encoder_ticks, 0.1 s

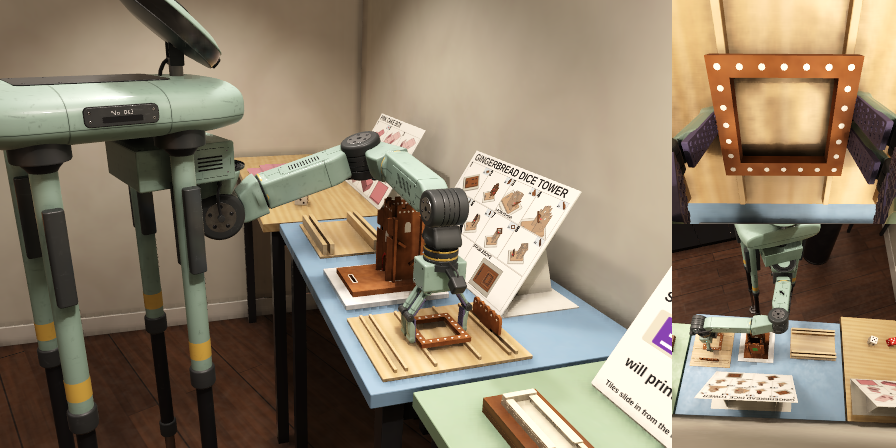R joints 18 108 94 96 72 84 0, 437 -486 882, 0 -1 -100, -93 38 0, 99. Torso joints 618. Base. Camera -288 -1116 1418, 57 75 -32, 80 -61 1
2251,3282,3113,3135,2867,3008,2048,99,618,0,0,2048

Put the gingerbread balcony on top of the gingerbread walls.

2250,3285,3109,3134,2863,3012,2050,90,618,0,0,2048
